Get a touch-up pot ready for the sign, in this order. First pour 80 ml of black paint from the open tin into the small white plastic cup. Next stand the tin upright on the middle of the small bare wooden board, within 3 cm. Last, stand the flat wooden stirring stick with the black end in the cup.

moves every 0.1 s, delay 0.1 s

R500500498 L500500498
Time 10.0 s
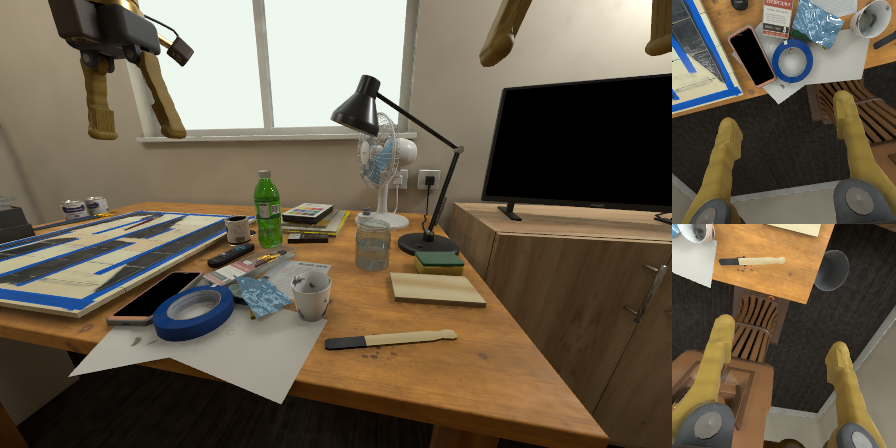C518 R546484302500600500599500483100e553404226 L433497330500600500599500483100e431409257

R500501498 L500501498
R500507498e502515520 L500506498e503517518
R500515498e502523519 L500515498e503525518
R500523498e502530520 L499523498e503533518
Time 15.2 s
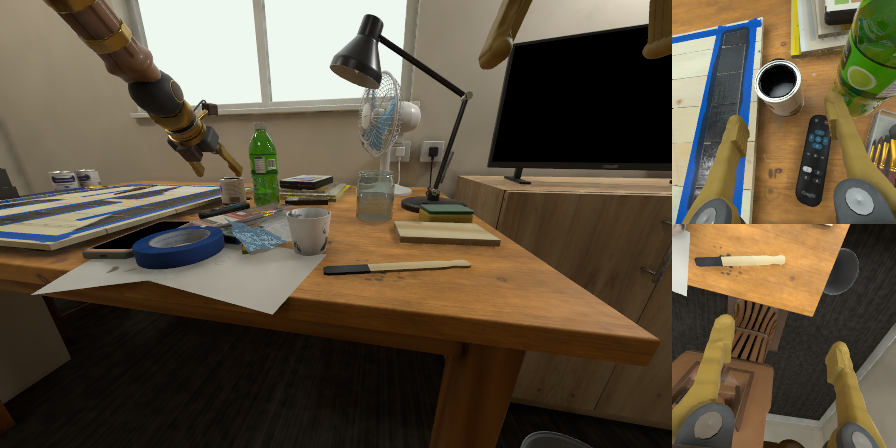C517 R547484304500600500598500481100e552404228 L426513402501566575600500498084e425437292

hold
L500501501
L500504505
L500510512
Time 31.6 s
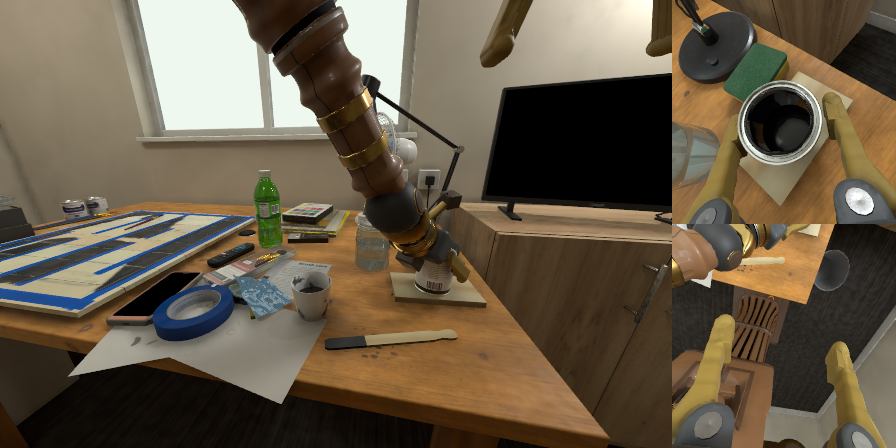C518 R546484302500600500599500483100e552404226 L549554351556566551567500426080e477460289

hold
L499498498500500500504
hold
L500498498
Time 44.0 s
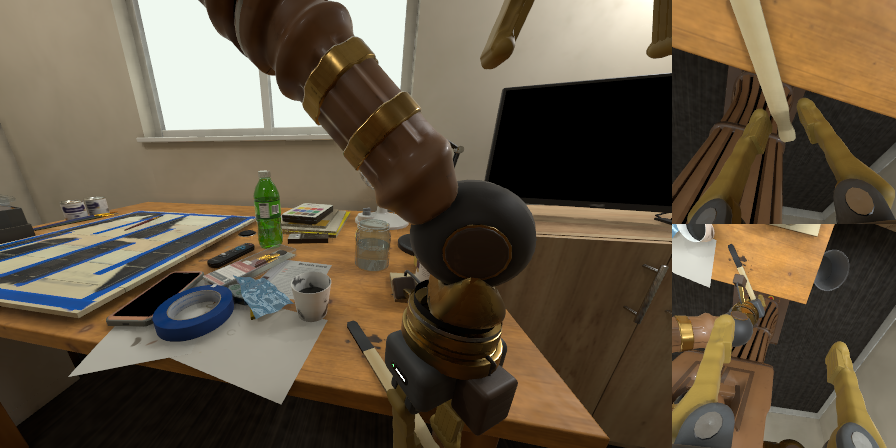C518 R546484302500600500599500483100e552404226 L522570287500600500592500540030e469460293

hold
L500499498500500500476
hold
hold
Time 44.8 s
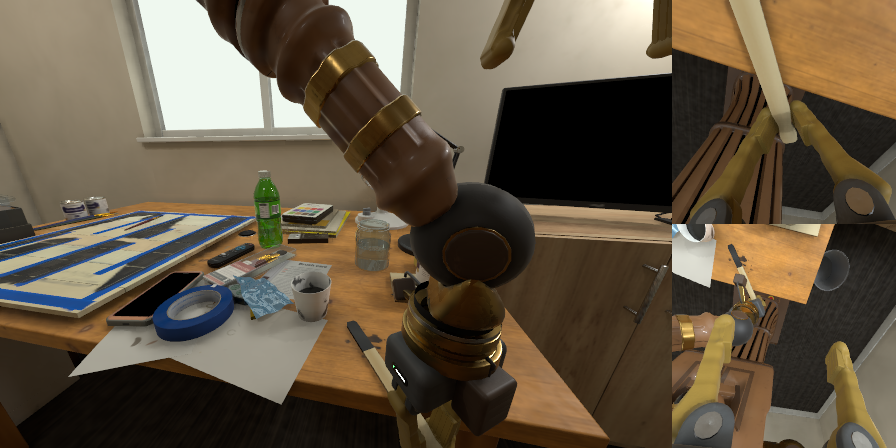C518 R546484302500600500599500483100e552404226 L522570287500600499592500540014e469460293

hold
L499497498
L499492498
L499484499499500499500
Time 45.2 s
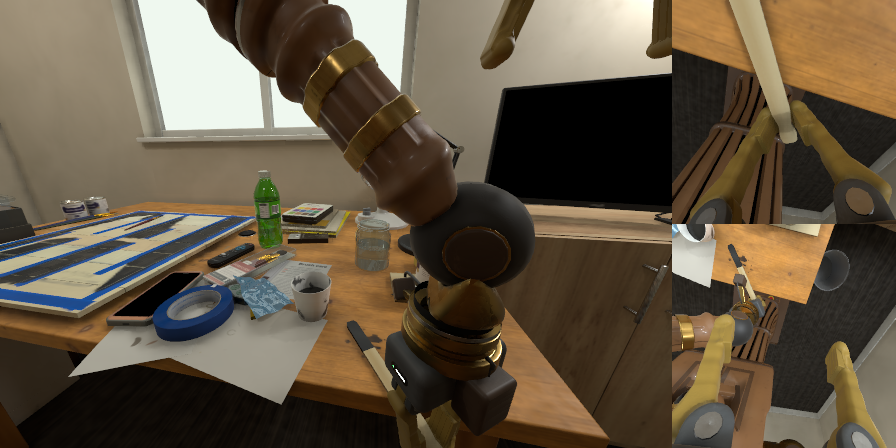C518 R546484302500600500599500483100e552404226 L522570287500600499592500540014e469460293

L499475500497500498500
L498465501494499497500
L497456501491499496500
L495448503488499495500
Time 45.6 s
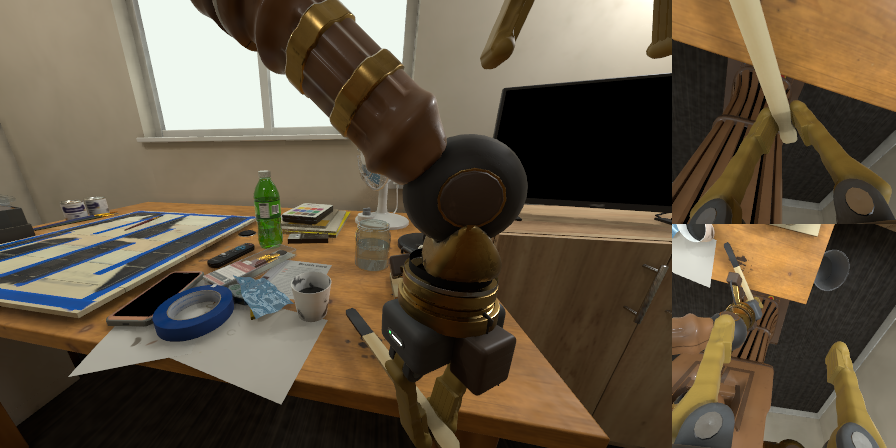C518 R546484302500600500599500483100e552404226 L521561288502600495592500540014e464456294

L494442505486499494500
L492440507484498493500e452503509
L490440509482498493500
L488442511481498492500
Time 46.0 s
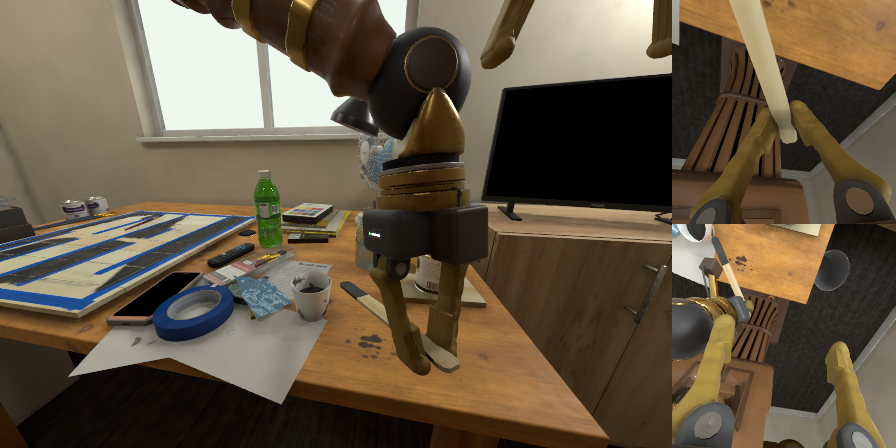C518 R546484302500600500599500483100e553404226 L519541290510597480591499542014e448452296

L486446513481499492500
L484452515480499491500
L482458517480499491500
L480466520480498491500
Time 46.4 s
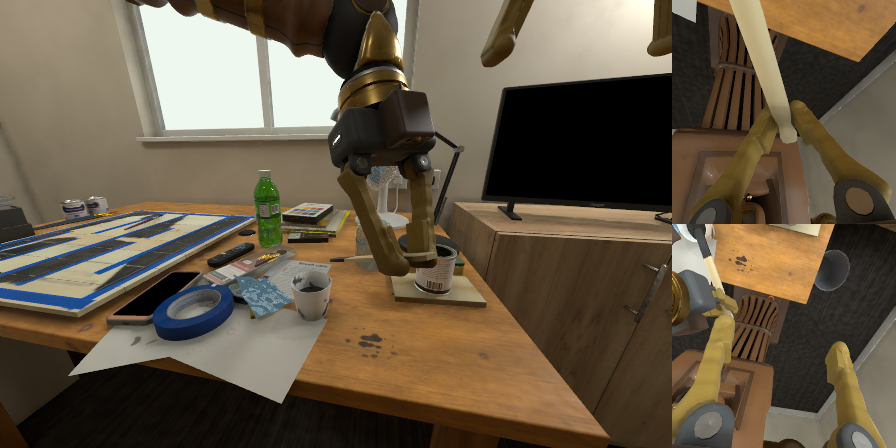C518 R546484302500600500599500483100e553404226 L514523295521589459590499544014e433454297

L479474522480498491500
L478482523480498491500
L478489523481498491500
L480494521483498492500
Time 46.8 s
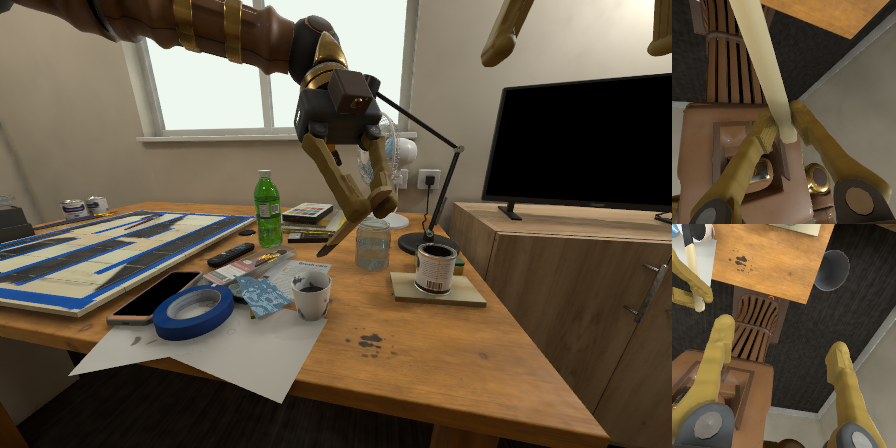C518 R546484302500600500599500483100e553404226 L507514303531574441589499546014e423461298

L483498518486499494500e505534506
L487501513490499496500e509530506
L491502508494500497500
L494502503497500498500
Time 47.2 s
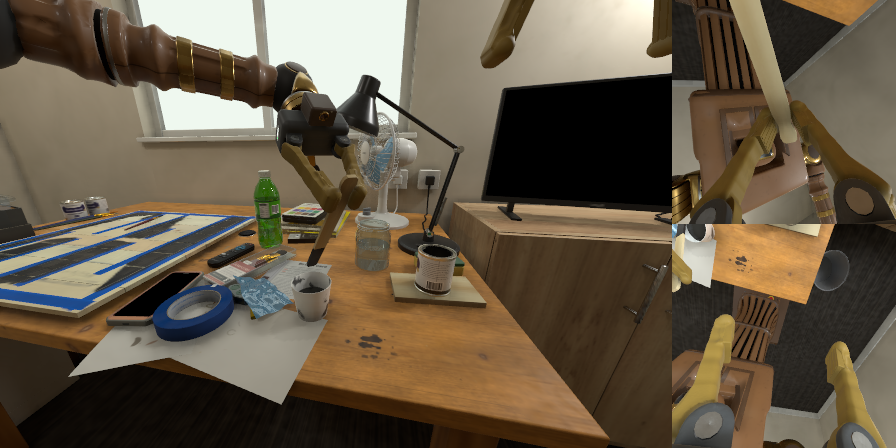C518 R546484302500600500599500483100e552404226 L502514309537561431588500547014e420471299

hold
hold
hold
L500503499
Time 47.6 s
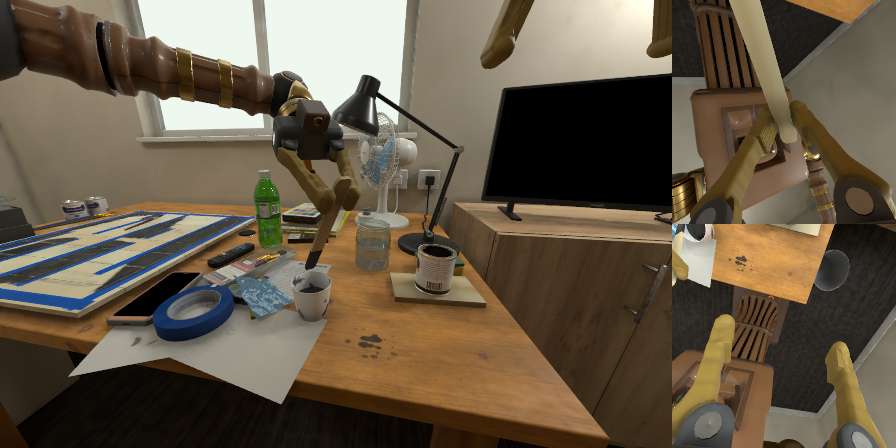C518 R546484302500600500599500483100e552404226 L501514310538560429588500547014e420473299

L500508499
L499517500
L499525500
L498531501
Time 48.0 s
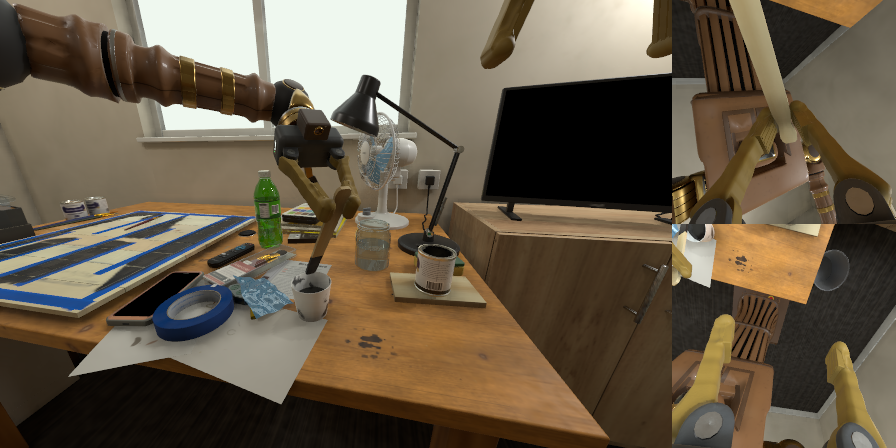C518 R546484302500600500599500483100e552404226 L501518311538560429588500547014e420474299

L498533501
L498530502
L498526502501500501500
L498519501
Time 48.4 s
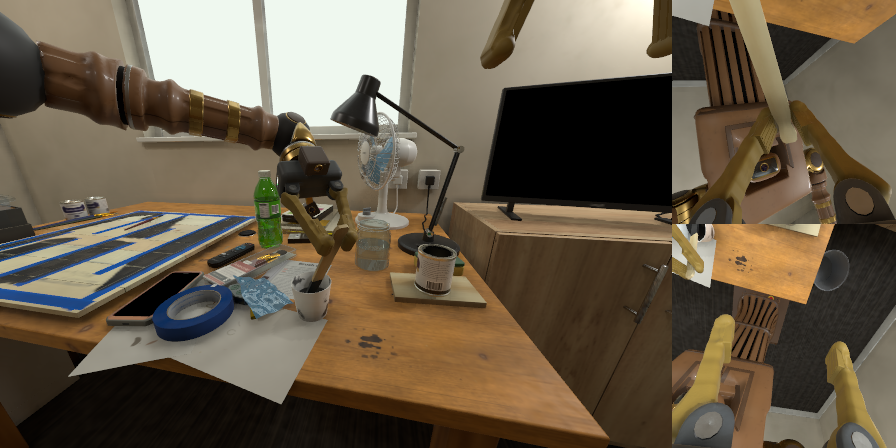C518 R546484302500600500599500483100e552404226 L500529312538559429588500547014e421480300

L498514501502500501500
L499510499503499501500
L500508497503499502500
L500506496504500502500
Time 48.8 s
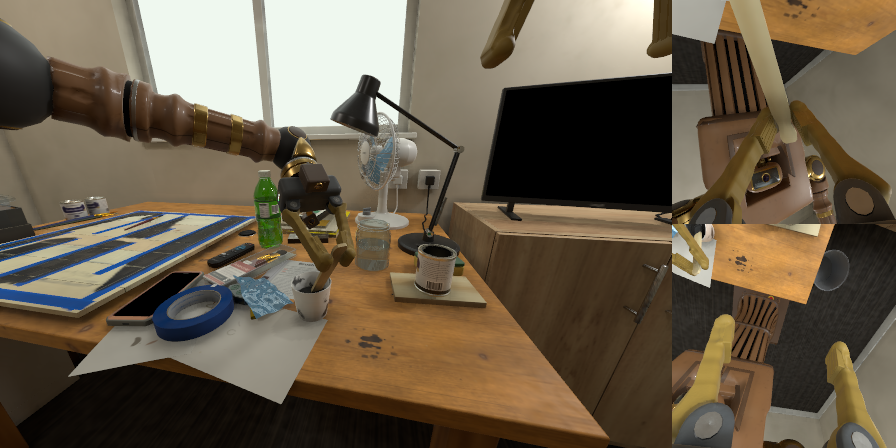C518 R546484302500600500599500483100e552404226 L500534313538561431588500547014e422482300

L501504495
L501502496503500501500
L500502496502500501500
hold
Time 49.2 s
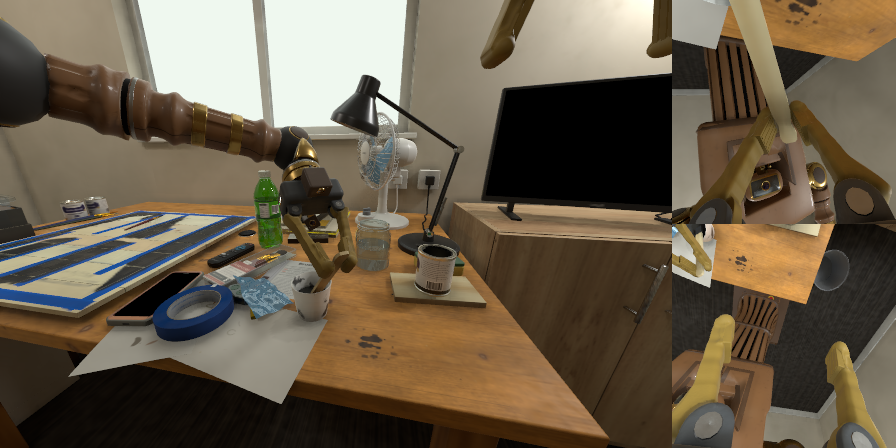C518 R546484302500600500599500483100e552404226 L500536312536565433588500547014e421482300

hold
hold
L500499498
hold
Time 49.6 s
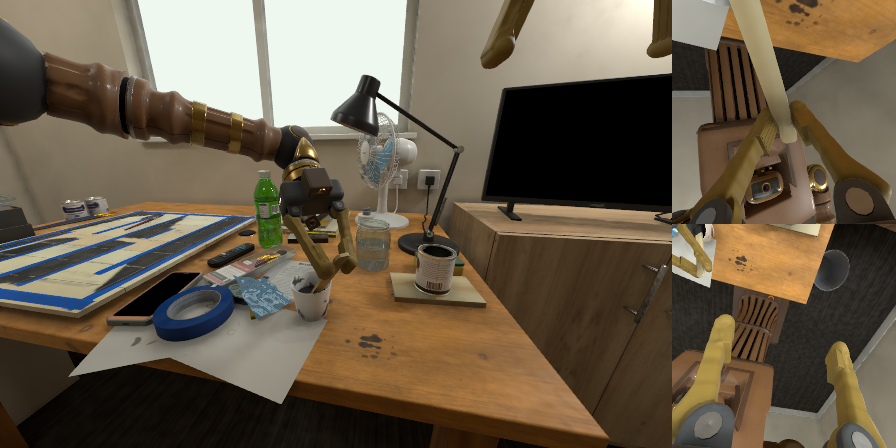C518 R546484302500600500599500483100e552404226 L500536312536565433588500547014e421481300

hold
L500499498500500500508
hold
L499499498500500500514
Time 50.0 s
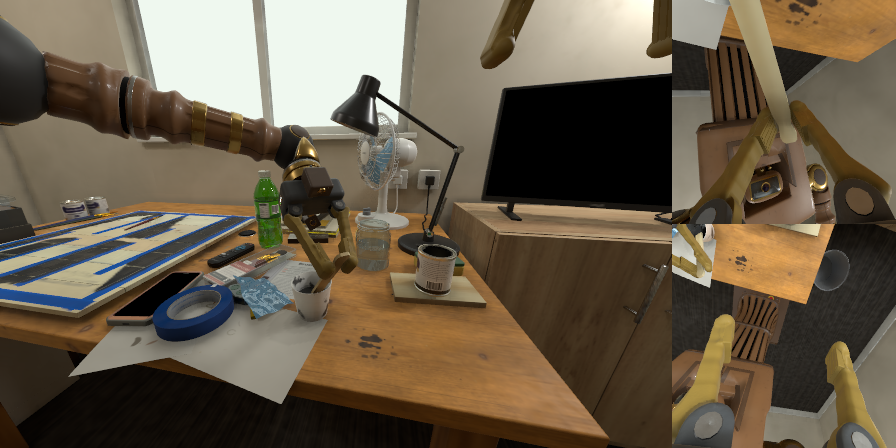C518 R546484302500600500599500483100e552404226 L500536312536565433588500547015e422481300

hold
hold
L500499498500500500495
hold
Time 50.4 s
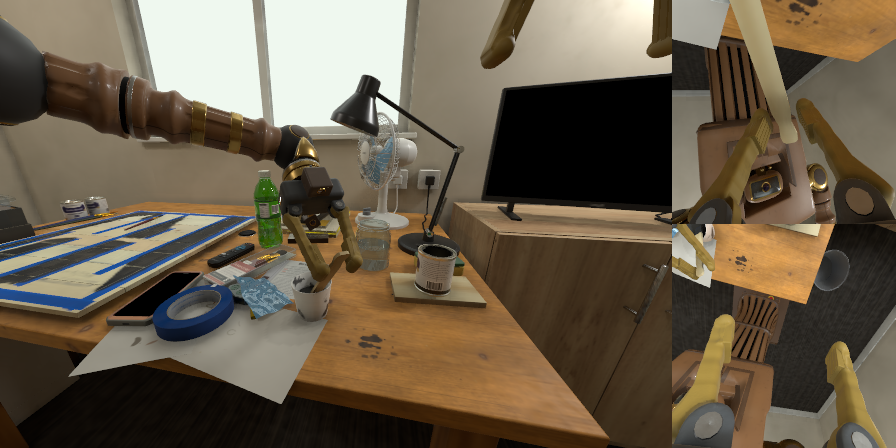C518 R546484302500600500599500483100e552404226 L500535312536565433588500547028e421481300

hold
L499499498500500500517
hold
hold
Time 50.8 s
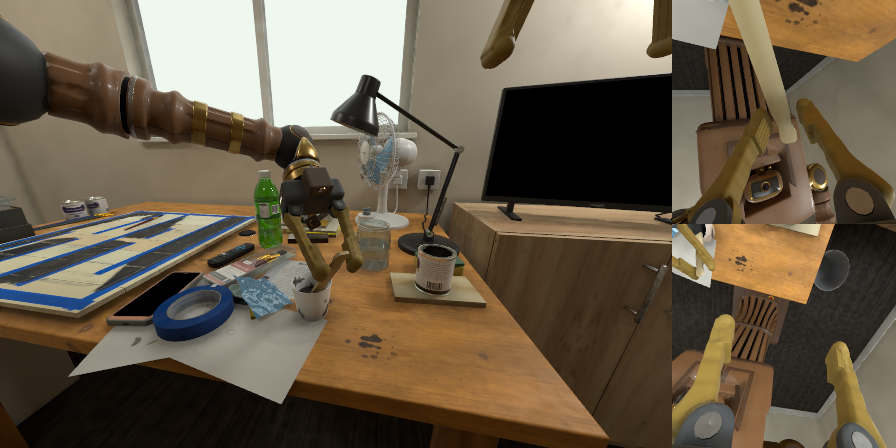C518 R546484302500600500599500483100e552404226 L500535312536565433588500547037e422481300

hold
L499499498501500500503
L498497500
L497494503500500500508
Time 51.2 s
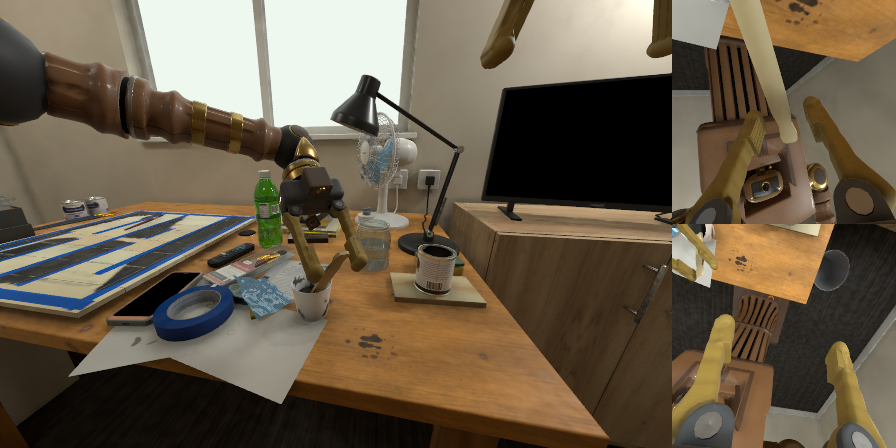C518 R546484302500600500599500483100e552404226 L500535312536565433588500547043e421481300

L494488509
L492482513500500500507
L490473516
L489465516
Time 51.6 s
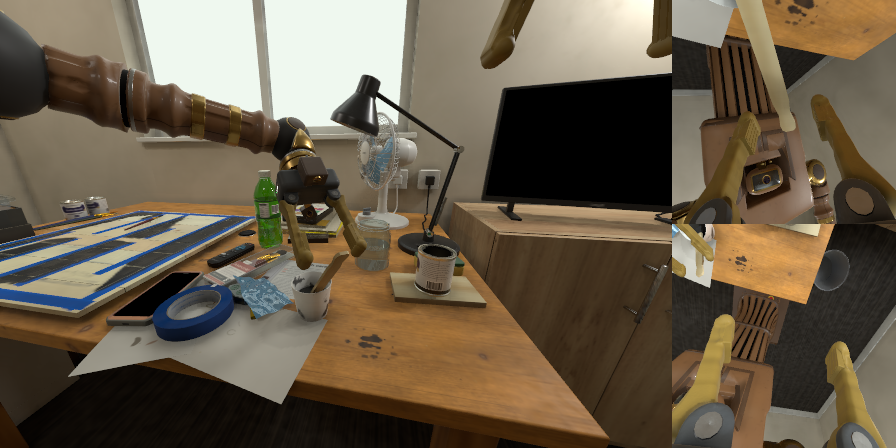C518 R546484302500600500599500483100e552404226 L498531315536565433588500547058e422480300

L491460514
L493459510
L495466505
L497474501500500500505
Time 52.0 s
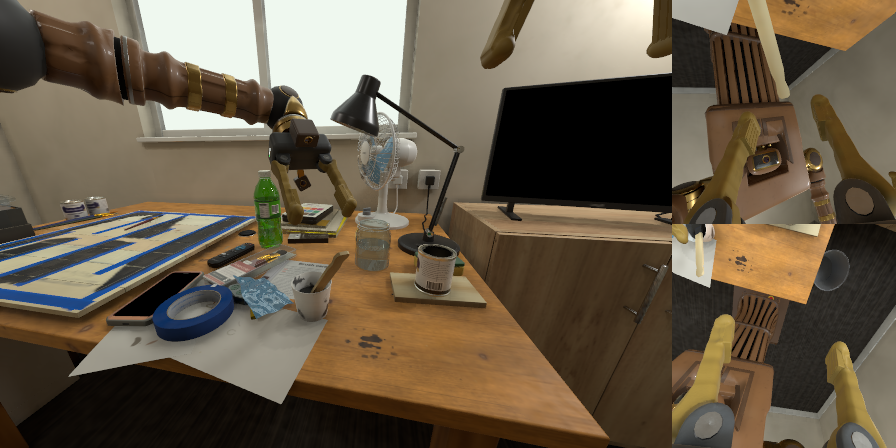C518 R546484302500600500599500483100e552404226 L495518321536565433588500547058e422475300

L498485499
hold
L499498498500500500497
hold
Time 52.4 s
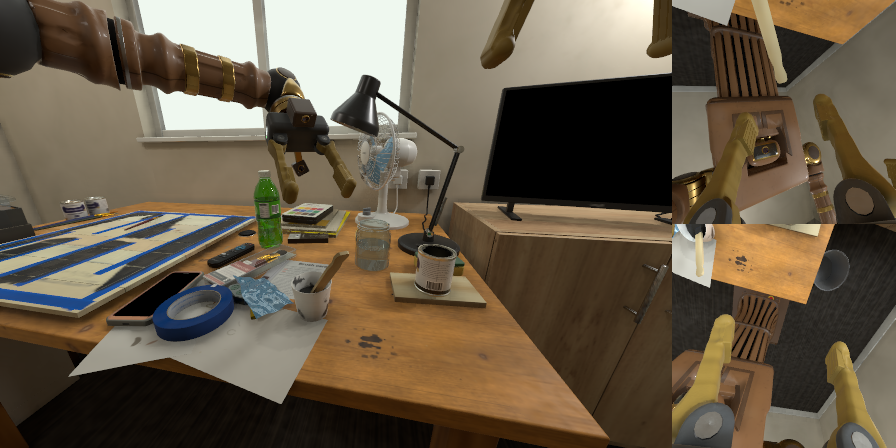C518 R546484302500600500599500483100e552404226 L495513321536565433588500547063e422472300

hold
hold
hold
hold
